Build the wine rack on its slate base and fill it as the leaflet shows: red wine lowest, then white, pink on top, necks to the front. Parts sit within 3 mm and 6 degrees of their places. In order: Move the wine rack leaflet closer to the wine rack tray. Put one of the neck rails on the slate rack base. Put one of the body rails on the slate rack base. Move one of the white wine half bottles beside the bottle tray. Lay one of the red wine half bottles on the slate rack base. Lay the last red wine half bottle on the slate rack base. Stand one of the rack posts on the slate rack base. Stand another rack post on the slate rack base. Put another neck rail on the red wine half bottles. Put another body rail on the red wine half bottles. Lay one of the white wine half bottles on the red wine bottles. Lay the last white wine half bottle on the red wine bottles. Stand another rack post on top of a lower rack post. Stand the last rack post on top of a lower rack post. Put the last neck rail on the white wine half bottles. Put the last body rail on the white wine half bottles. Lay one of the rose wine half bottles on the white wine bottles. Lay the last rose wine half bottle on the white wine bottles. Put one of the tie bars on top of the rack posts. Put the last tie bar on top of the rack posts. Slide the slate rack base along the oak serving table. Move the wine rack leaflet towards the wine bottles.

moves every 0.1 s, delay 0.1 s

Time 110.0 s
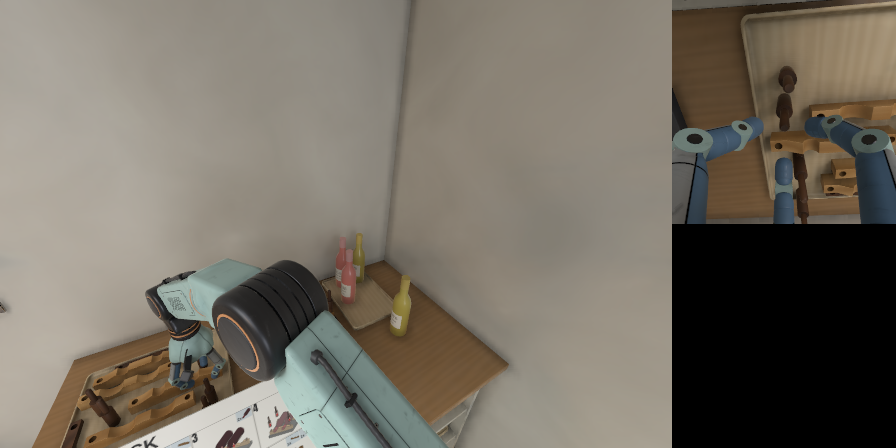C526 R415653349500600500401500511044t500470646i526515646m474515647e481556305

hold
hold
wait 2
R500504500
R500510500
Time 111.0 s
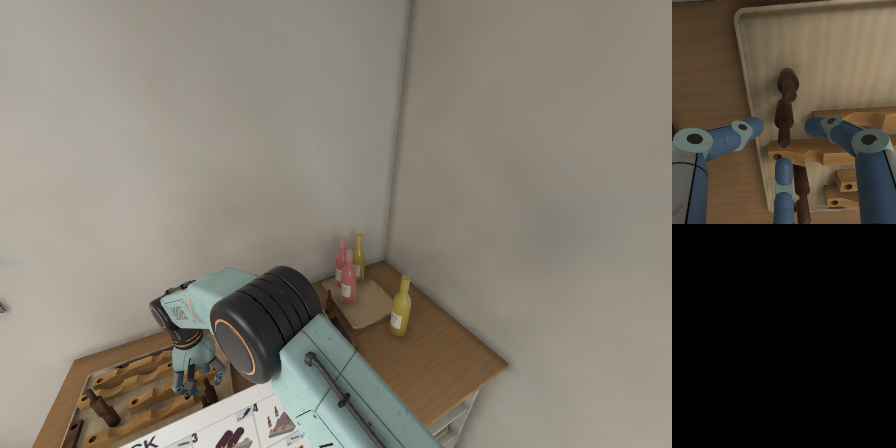C526 R415662349500600500401500510044t500470646i526515646m474515647e480559306

R500522500
R500517500
R500511500
R501507500
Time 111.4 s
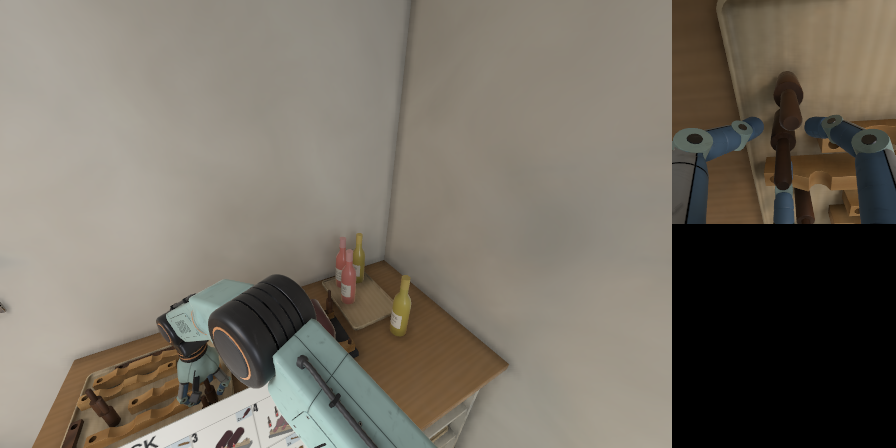C526 R415671349500600500401500510044t500470646i526515646m474515647e477564307

hold
R500501500
hold
hold
Rt500510500i491495500m509495500
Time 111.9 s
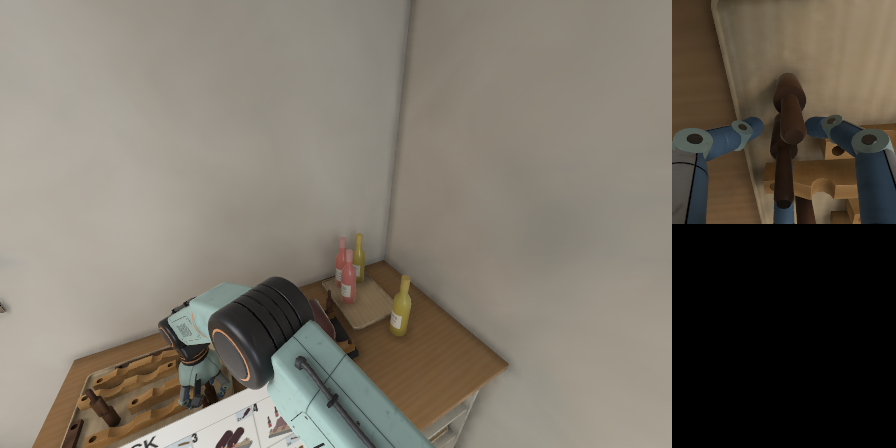C526 R415673349500600501401500510044t500470646i526515646m474515647e477565308

Rt500515500i491494501m510495501
Ri491494500m510494500
Ri492495500m507496500
hold
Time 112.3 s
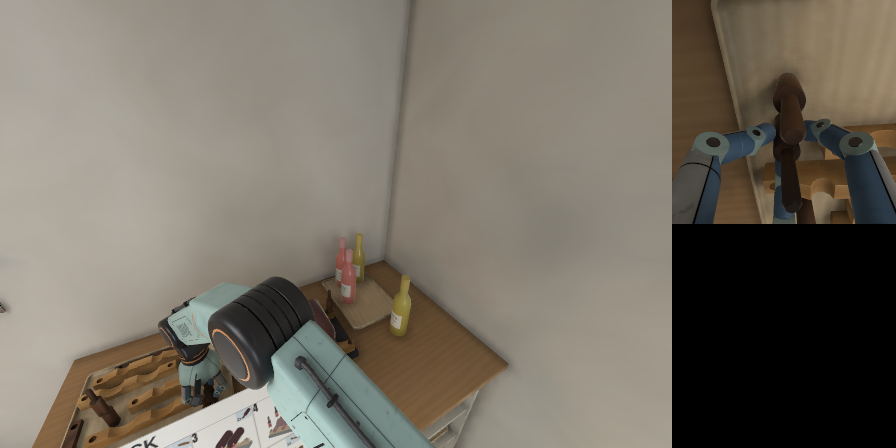C526 R415673349500600501401499510024t500482647i518511647m482510647e477565308

Rt500502500i493497499m506496499
Rt500503500i491496498m509495497
Rt500505499i488495496m512494495
Rt500506498i487494494m514494493
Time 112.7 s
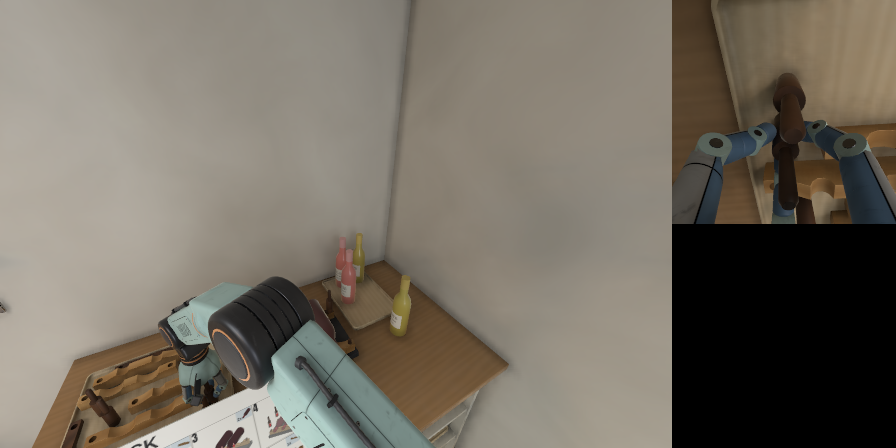C526 R415673349499600501401499510020t500483648i516508648m484508648e477565308

Rt500508497i485494492m516494492
Rt500509495m516495491
hold
hold
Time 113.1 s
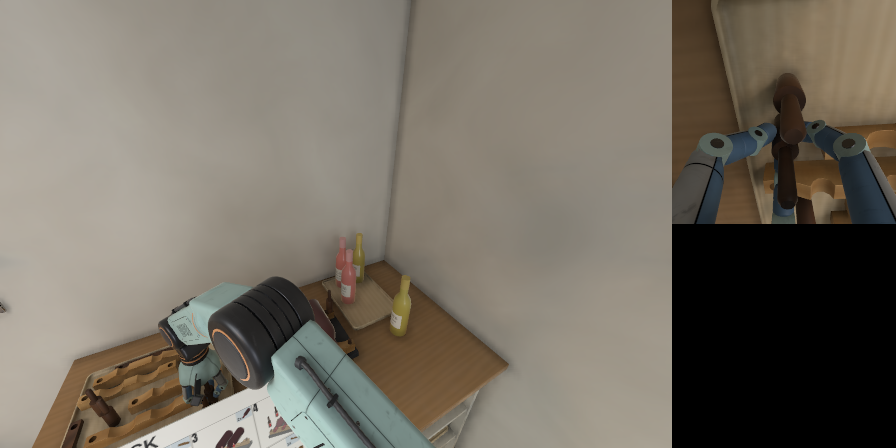C526 R415673349500600501401499510018t500483648i516508648m485508648e477565308

hold
R500493500
R501486500
R504477501500501500500
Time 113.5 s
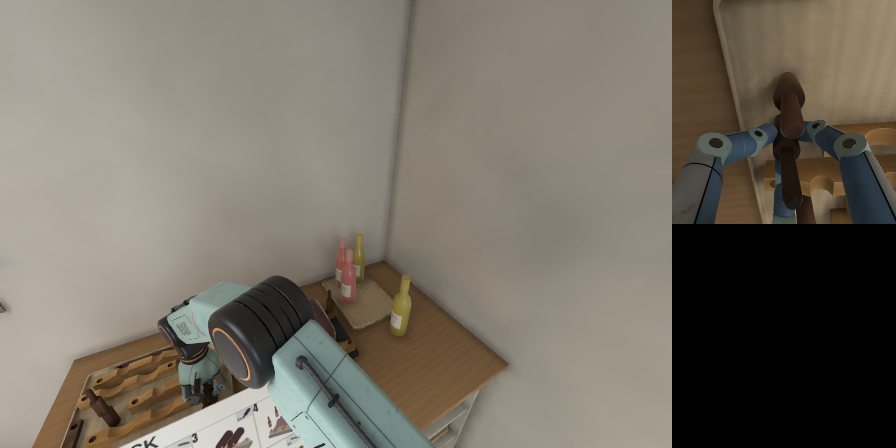C526 R415672349500600501401499510018t500484647i516508648m485509647e477564308

R510472503499502500500
R525468510500504500500
R540469516500507500500
R550473519500509500500
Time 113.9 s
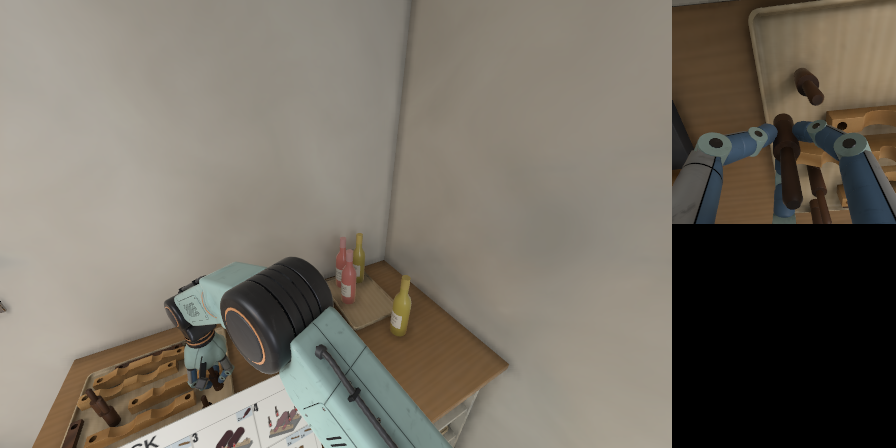C526 R423659352499600501401499515018t500484647i516508648m485509647e483556307

R554478521499511499500
R555482522499512499500
R555485521500512499500
R557487522500512499500
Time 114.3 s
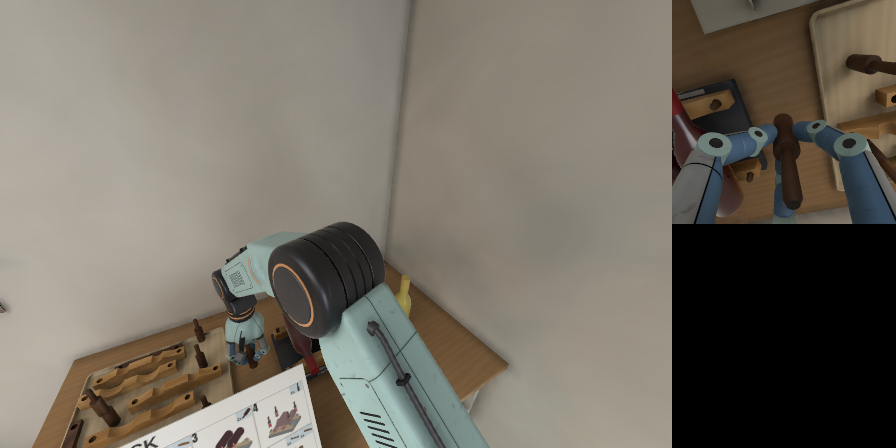C526 R443651360499600500404499529018t500484647i516508648m485509647e497544308

R557489523500513499500
R557491523500513500500
R558493524500514500500
R558496523500514499500
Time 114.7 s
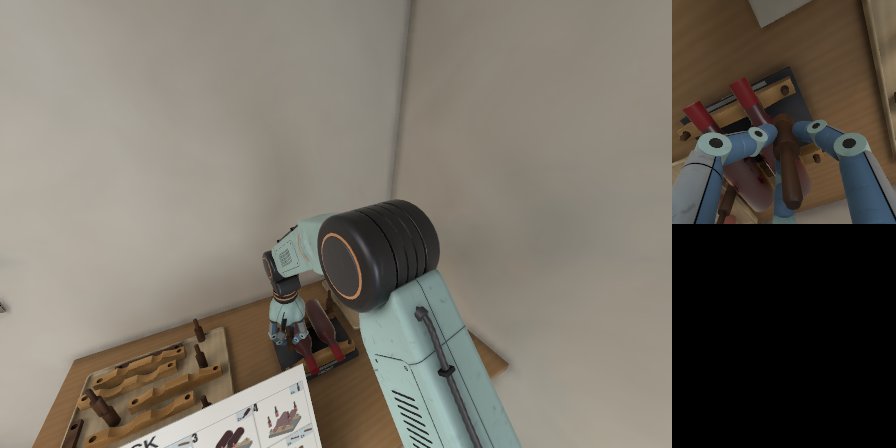C526 R471645371498600500413498549018t500484647i516508648m485509647e511537309

R557499522500513499500
R557502522500513499500
R554505520500512499500
R547510518500511499500
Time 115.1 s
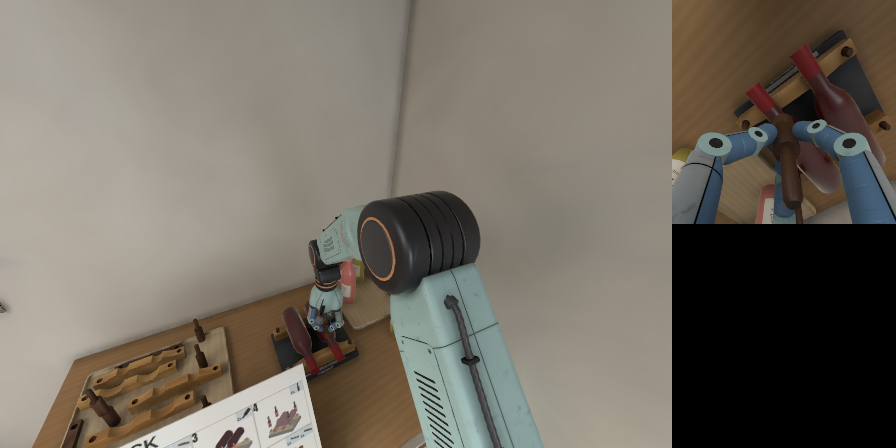C526 R496645381499600500424499565018t500484646i516508648m485509647e522535312

R538515515500509500500
R525520511500506500500
R513521506500503499500
R505517502501502499500
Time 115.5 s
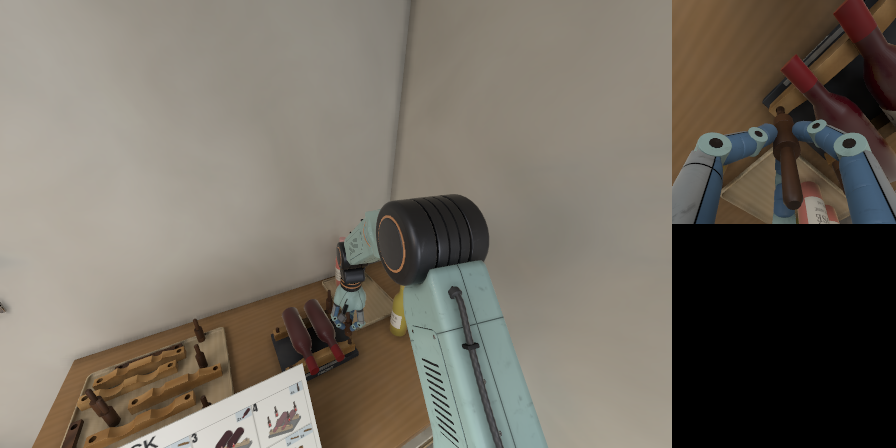C526 R510652386499600500432499574018t500484646i516508648m485509647e528537318

R501511500
R500505500
hold
hold
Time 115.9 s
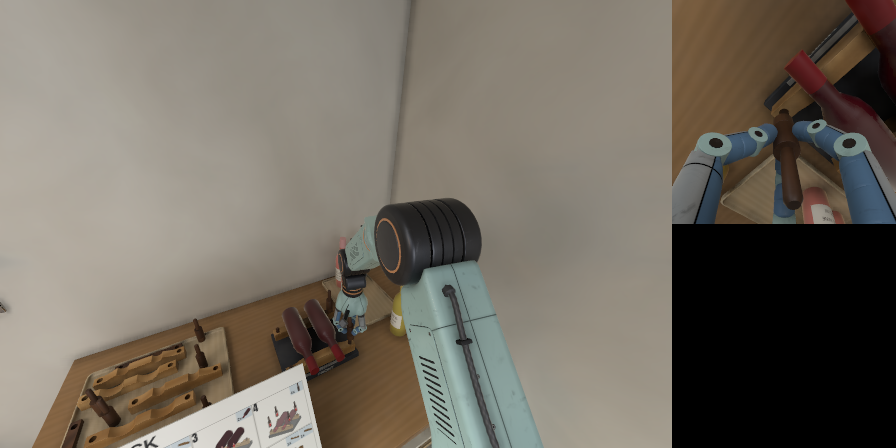C526 R511657387499600501433499574018t500484646i516508648m485509647e528540320

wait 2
R500501500500500501500
R500502500500500502500
R501503500500500503500
R501504500501500504500
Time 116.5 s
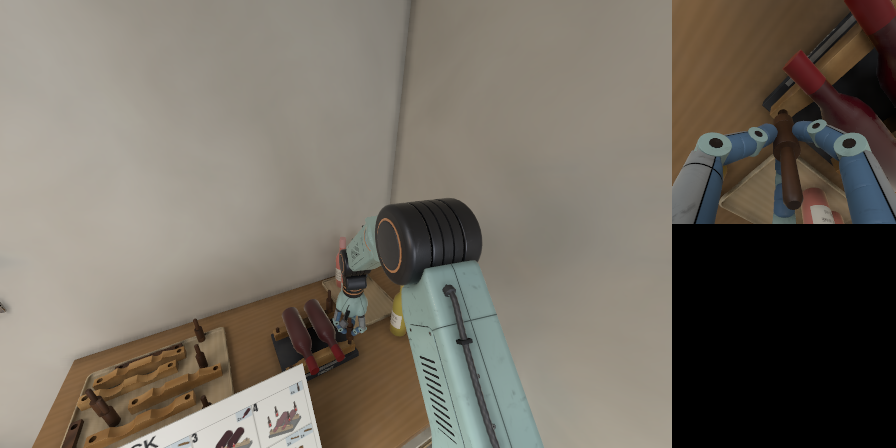C526 R511657387497600501433498574018t500484646i516508648m485509647e528540320

R501505500501500503500
R501505500
R500505500
R500505500
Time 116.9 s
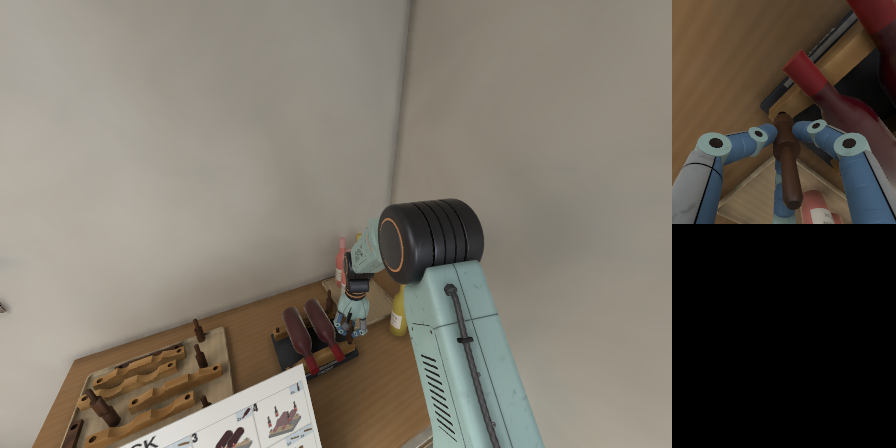C526 R511659387494600502433495574018t500484646i516508648m485509647e529540321

R500506500
R500506500
R500506500
R500505500
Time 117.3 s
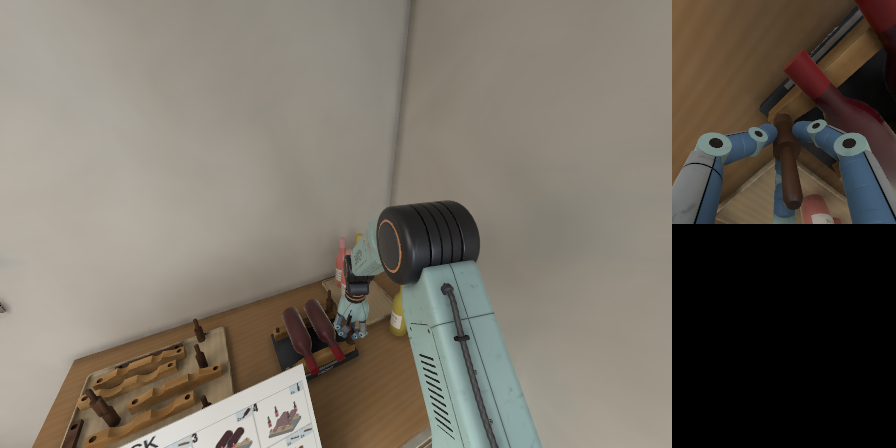C526 R511662387494600502433495574018t500484646i516508648m485509647e529541322

R500503500
hold
R499501500
hold
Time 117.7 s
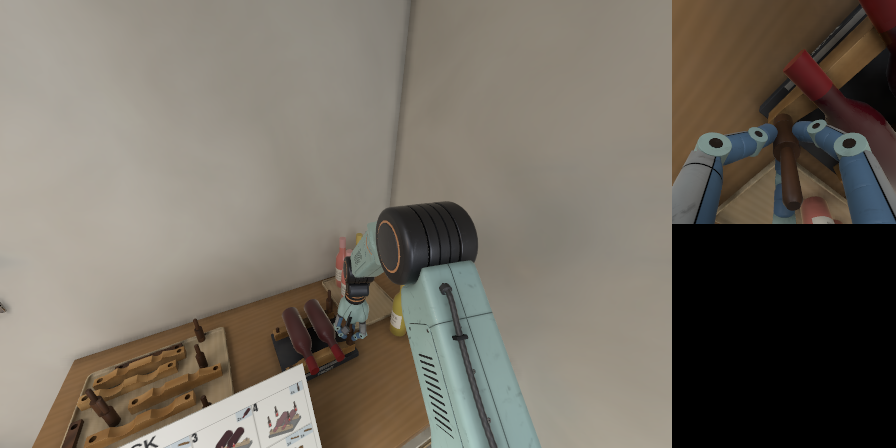C526 R511663387494600502433495574018t500484646i516508648m485509647e528542323

R500501500
Rt500501500i498499499m502499500
Rt500501500i499500500m501499500
Rt500499500i500501500m500500499
